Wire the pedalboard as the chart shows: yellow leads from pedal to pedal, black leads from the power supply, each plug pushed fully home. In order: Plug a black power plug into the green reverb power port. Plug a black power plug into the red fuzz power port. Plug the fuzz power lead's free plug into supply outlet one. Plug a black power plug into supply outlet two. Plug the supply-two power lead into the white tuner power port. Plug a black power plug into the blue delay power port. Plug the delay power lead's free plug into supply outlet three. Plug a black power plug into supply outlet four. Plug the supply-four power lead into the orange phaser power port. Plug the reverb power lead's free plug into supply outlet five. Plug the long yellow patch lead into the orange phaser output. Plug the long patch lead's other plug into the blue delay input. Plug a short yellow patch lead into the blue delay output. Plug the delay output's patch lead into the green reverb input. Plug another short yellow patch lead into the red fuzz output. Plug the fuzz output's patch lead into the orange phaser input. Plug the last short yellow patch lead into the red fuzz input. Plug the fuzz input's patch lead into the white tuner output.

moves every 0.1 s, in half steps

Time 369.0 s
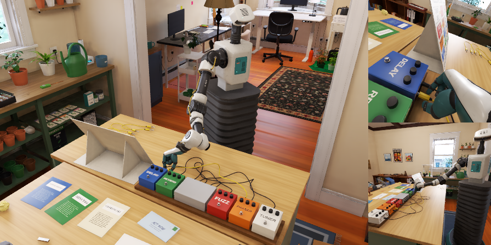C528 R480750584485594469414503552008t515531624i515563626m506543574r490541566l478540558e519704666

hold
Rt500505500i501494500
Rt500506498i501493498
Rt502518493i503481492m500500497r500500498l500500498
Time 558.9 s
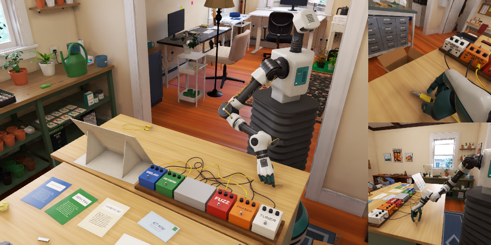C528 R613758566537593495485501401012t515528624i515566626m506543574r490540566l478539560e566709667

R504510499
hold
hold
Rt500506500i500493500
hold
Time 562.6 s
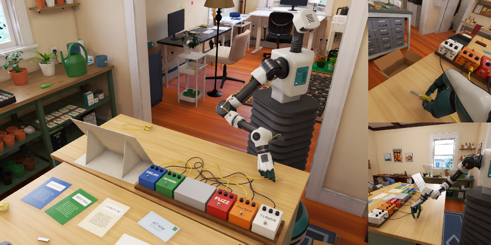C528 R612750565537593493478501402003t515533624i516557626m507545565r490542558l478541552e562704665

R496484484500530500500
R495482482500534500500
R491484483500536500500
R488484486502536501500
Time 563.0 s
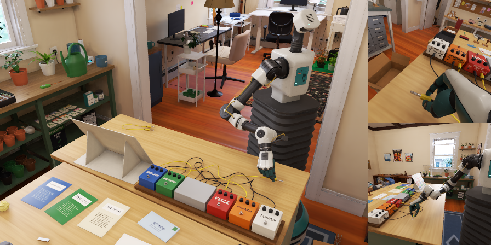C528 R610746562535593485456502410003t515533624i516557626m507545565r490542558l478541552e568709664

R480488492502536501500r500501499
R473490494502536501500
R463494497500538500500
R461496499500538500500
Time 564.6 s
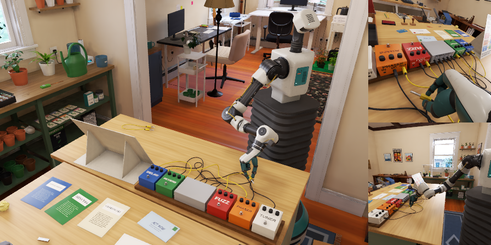C528 R581741559511593464402504480003t516533624i516557626m507545565r490543557l478541552e570709655

hold
hold
R502502501
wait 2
B503502501
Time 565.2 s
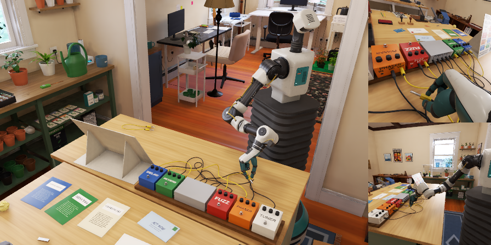C528 R580741559510593465401504483003t516533624i516557626m507545565r490543557l478541552e571709655

B512508504
B524516507
B534522510
B539525512
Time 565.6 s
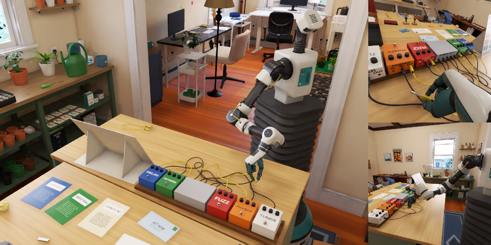C528 R589741553511593465402504481003t516533624i516557626m507545565r490543557l478541552e581710647

B538524512
B530519509
B518511505
hold
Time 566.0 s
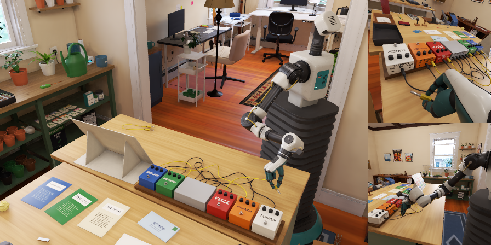C528 R608741541510593466402503479003t516533624i516557626m507545565r490543557l478541552e593709637

hold
hold
hold
hold
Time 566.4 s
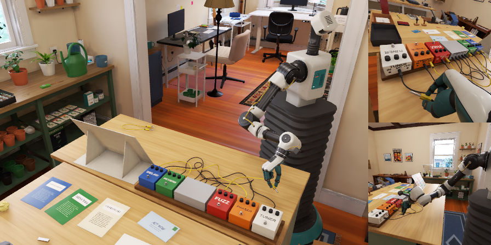C528 R605741543511593465402504479003t516533624i516557626m507545565r490543557l478541552e593709637

hold
hold
hold
hold
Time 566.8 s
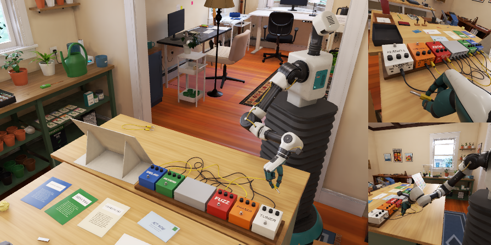C528 R607741542511593466402504479003t516533624i516557626m507545565r490543557l478541552e593709637

hold
hold
hold
R502502499500504500500
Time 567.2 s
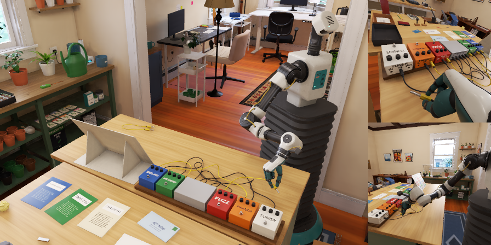C528 R606741542511593466402504479003t516533624i516557626m507545565r490543557l478541552e593709637

R497504497500508500500
R491506495500514500500
R486508492500520500500
R483508488500528500500
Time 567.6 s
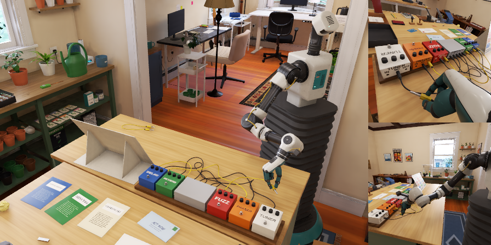C528 R604742541508593465401504487003t516533624i516557626m507545565r490543557l478541552e596711635

R479508487499532502500
R479510487499534502500
R479512487500534500500
R479510487500534500500
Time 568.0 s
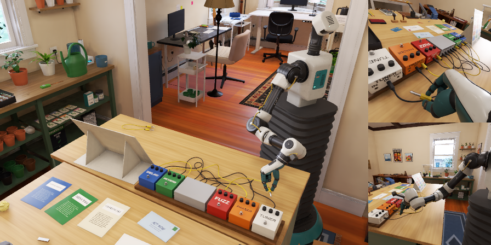C528 R599744538500593464401504509003t516533624i516557626m507545565r490543557l478541552e603713630

R477510487500534500500
R477510487499534502500
R477510485499534502500
R478510483499534502500
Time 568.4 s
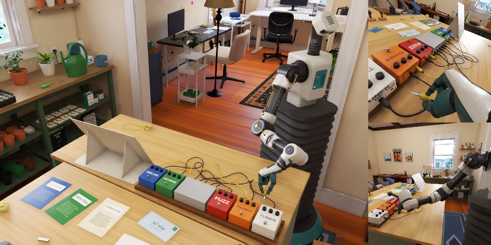C528 R594746535491593465405503532003t516534624i516557626m507545565r490543557l478541552e609713623

R479512481500532500500
R479516479500528500500
R482518476500524500500
R487514479500516500500
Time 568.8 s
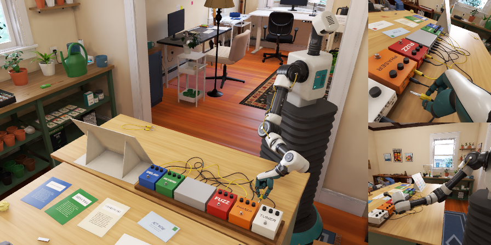C528 R589748531485593467413503550003t516534624i516557626m507545565r490543557l478541552e615711614

R492508485498510499500
Rt500508498i501494498
R500502500499502502500
R501500502
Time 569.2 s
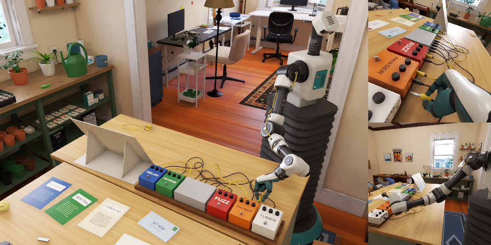C528 R588749529483593468416504554002t515534624i516558626m507545565r490543557l478541552e618709611

Rt501508498
hold
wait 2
R499498504
hold
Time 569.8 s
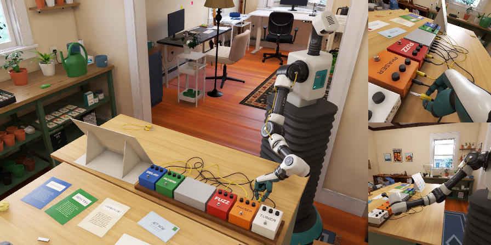C528 R588749529483593468416503554002t515534624i516558626m507545565r490543557l478541552e618710611

hold
hold
R500500500500502500500
R499500498501502498500
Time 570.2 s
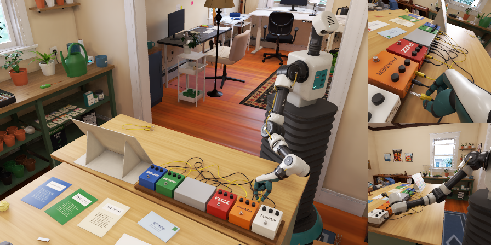C528 R588749529483593468416503554002t515534624i516558626m507545565r490543557l478541552e618709611

R497500495501504498500
R497500495
R497500495
R497500495
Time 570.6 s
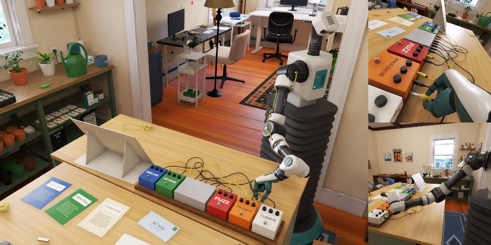C528 R587749528483593469417504556002t515534624i516558626m507545565r490543557l478541552e618708609

R497500495
R497500495
R499500498
R499500498
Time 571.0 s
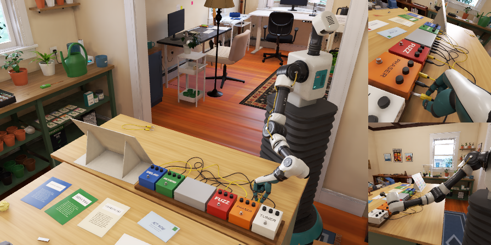C528 R586749526483593469417504556002t515534624i516558626m507545565r490543557l478541552e619707608

R499500498t502507498
R499500498
R499500498
R499500498
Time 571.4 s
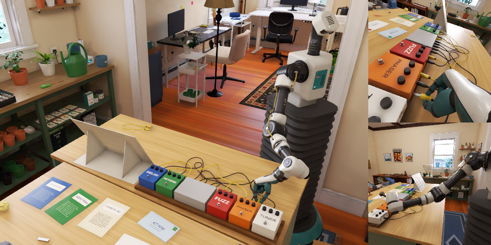C528 R586749525483593468417504556002t515534624i516558626m507545565r490543557l478541552e619707607

hold
hold
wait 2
R500500500
R499500498
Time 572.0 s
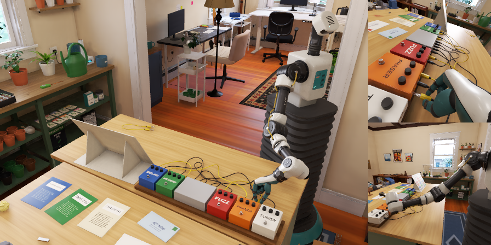C528 R586749525483593468417504556002t515534624i516558626m507545565r490543557l478541552e620707607

R499500496
R499500498
R497500495500500500500t502508498i501492498
Rt503510497i502490497m500500499
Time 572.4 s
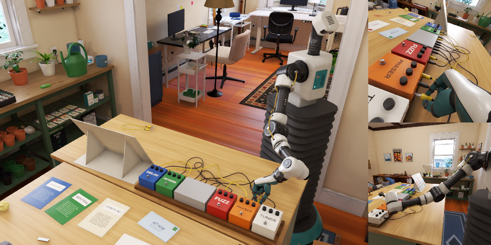C528 R585749524483594469417504556002t515535624i516558626m507545565r490543557l478541552e620706606

R497500495t503511496i502489496
R497500495t503512496i502487495l500501499
R497500495t503513496i502485495m500500499r499501499
Rt504515495i503484494
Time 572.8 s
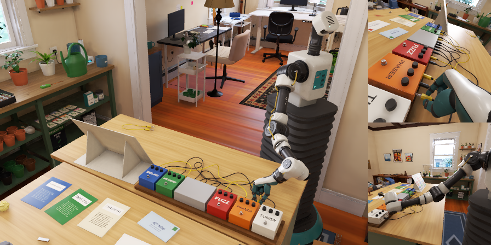C528 R585749524483594469417504556001t515535624i516558626m507545563r490543556l478542551e621705605

R499500498
R499500498
hold
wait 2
R503500503t502508498i501492498
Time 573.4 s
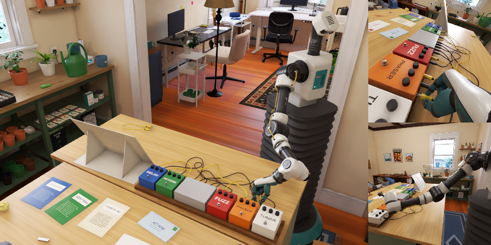C528 R584749523483594469417504556001t515535624i516558626m507545563r490543556l478542551e621705604

R505500506t499500500i500499500
R504500507t500498500i500502500
R506502508t500496500i500504500
R506502508
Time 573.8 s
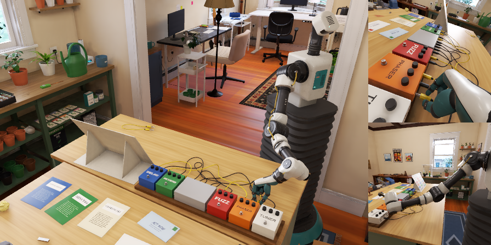C528 R585749524483593469417504556004t515533624i516560626m507545563r490543556l478542551e620706605

R506504508t500498500i500502500
R504502507t500501500i500502500m500500501
R502504507t499500500i499501499m500501504r500500503l500500503
Rm500500504r500498506l501498505
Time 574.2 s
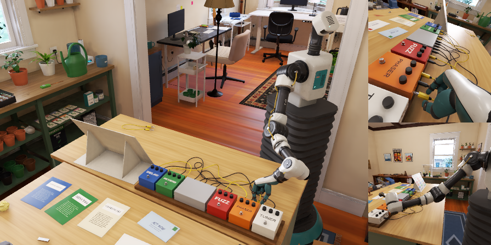C528 R586750525483593469417504556007t515532624i516563626m507545564r490543557l478542551e620706606

Rt500499500m500498507r500499504l500498503
Rm500499506r500498505l501498504
Rm500501504r500498503l501498503
Rm500500502r500498503l501499504
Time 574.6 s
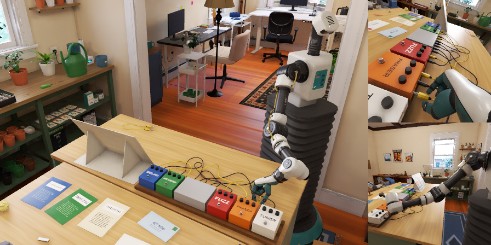C528 R586750525483593469417504556007t515531624i516563625m507544571r490541562l478540556e620707607

Rt500504500i500496500m500499503r500500503
hold
Ri500495500l500500501
Rt500504500i500499500
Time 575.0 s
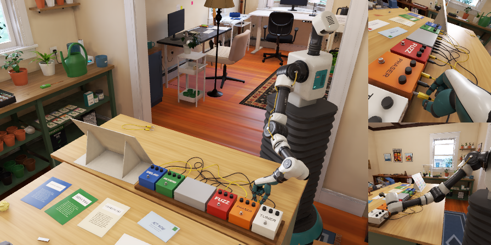C528 R586750525483593469417504556003t515534624i515560626m507543574r490541566l479539560e620707607

Rt500505498i501493498
Rt501518493i503482492m500500497r500500497l500500498
R501500502t503528487i506471486l501500497
Rt504531485i506469484m500500497
Rm500500497r500500497l501501497
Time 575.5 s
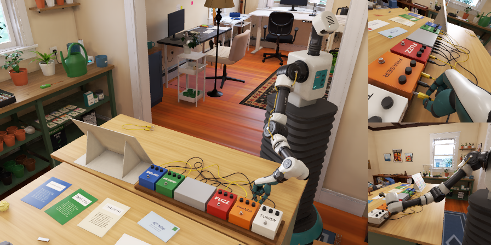C528 R586750525483593469417504556000t515536623i516558625m507543572r490541563l479539558e620707607

Ri506471485m500500497
Rm500500497r500500497l500500498
Rm500500497r500501497l500500498
hold
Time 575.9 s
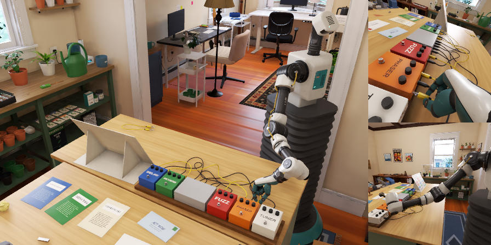C528 R586750525483593469417504556000t515537623i516558625m507543568r490541560l479539555e620707607

Rt504529486m500500497r500501497l500501498
hold
R500502500t504528487i506472486m500500497r500501498l500501498
R499502498
R499502496
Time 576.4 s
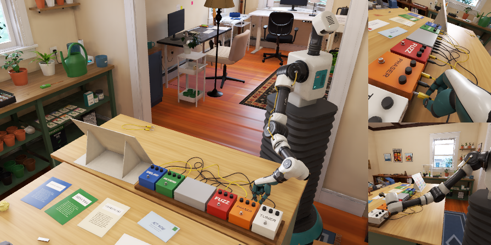C528 R586750525483594469417504556000t515537623i516558625m507544564r490542557l479541552e620706606

R498502493500500500500t504527487m500501499r500501499l500501499
R497502491
R495502488
R493502488
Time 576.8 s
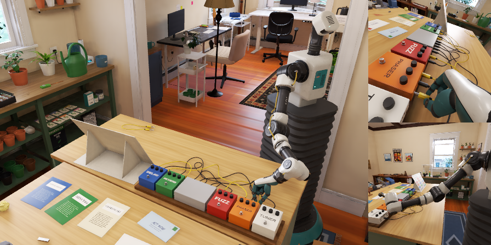C528 R585750524483594470417503556000t514537623i516558625m507544563r490543556l478542551e621705605

R492502485
R492502485
R493504483t508526488
R493504483
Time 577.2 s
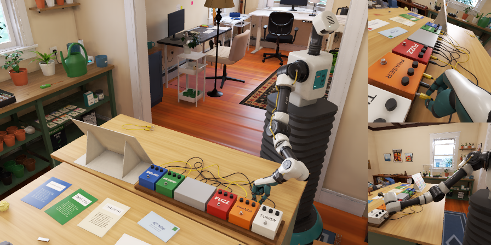C528 R585750524483594470417503556000t511538623i516558625m507544563r490543556l478542551e622704603

Rt508526488
hold
hold
hold
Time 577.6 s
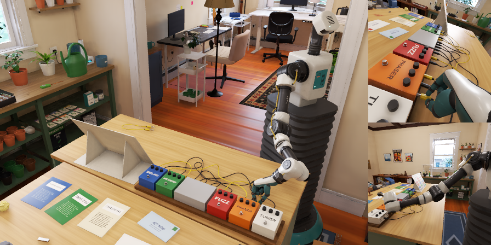C528 R584748522483594469417503556000t512542621i517554624m507544563r490543556l478542551e622703602

R501516498t502509497i502489496
R503516503t498495501i499504501
R507516506t498493501i499506501
R506516508t498492501i499508501
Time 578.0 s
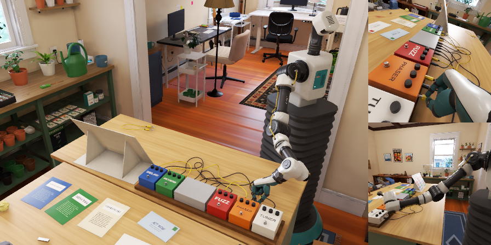C528 R584749522483593469417504556000t511541621i516556624m507545563r490543556l478542551e622704603

R507514511i499506501
R505510510
R504504507
hold
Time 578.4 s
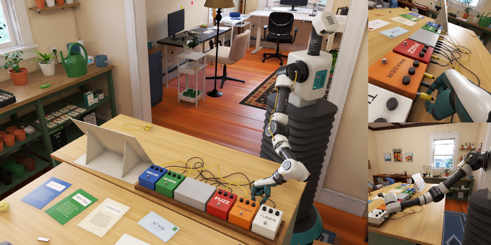C528 R585751523483594469417504556004t509534622i515562625m507545563r490543556l478542551e621705605

R503500505t500500501i500499500
hold
hold
Rt500501500
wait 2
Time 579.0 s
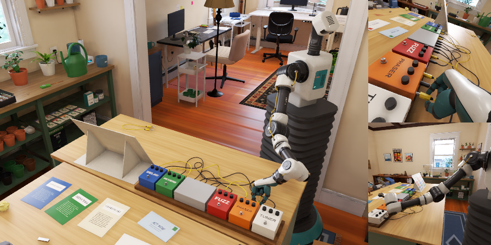C528 R585751524483594469417504556004t509534623i515561625m507544563r490543556l478542551e621705605

R499498502
R500498500t500500499
R500496500
hold
hold
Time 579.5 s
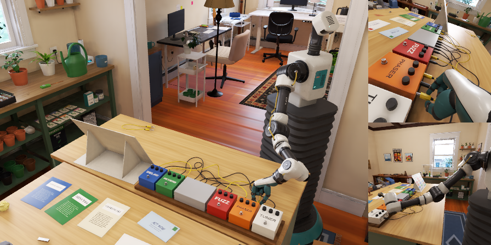C528 R585750523483594469417504556004t509534622i515561625m507544563r490543556l478542551e621705605

hold
Rt506500502i501496500m499499511r500497510l501497509
hold
Rt505501502i500499500
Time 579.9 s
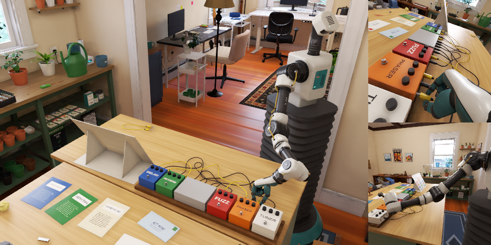C528 R585750523483594469417503556003t514533624i516560626m506543573r490540565l479539559e621705605

Rt502504501i500501500
Rt501506498i501492497
Rt502519492i503478491m500500497r500501498l500500498
Rt504530485i506467483r500500497
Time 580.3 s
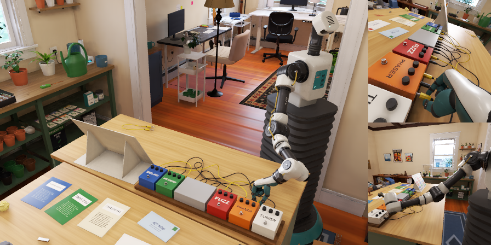C528 R585750523483594469417503556001t515535624i516558625m506544573r490540565l479539559e621705605

Rt504533484i507466482m500500497l501500497
R500500500m500500497r500500497l501501497
R499500498t504532484m500500497r500500497
R499500496m500500497r500500497l500500498
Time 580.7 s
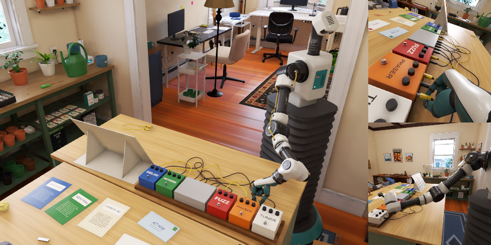C528 R584750523483594469417503556000t514536624i516557625m506544569r490540562l479540556e621705604

R498500493m500500497r500500497l500500498
R498500493
R497500491m500500497r500501497l500501498
R495500490
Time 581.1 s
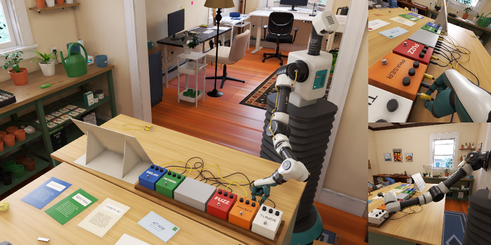C528 R584750523483594470417503556000t513536623i516558625m506544566r490541558l479540553e622704603

R495500488m500500497l500501498
R493500488
R494500486m500501498r500501499l500501499
R494500486
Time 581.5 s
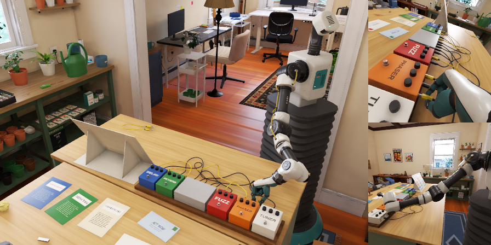C528 R584750522483594470417503556000t510537623i516558625m506544564r490541557l479541552e623703602

R494502486
R494502486t511531485r499501499
hold
Rt510531485r499501499
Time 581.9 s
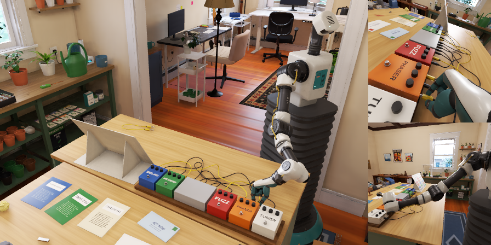C528 R583750521483594470418503556000t509537623i516558625m506545563r490542556l478541551e623702601

hold
hold
hold
R498504491
R497504491
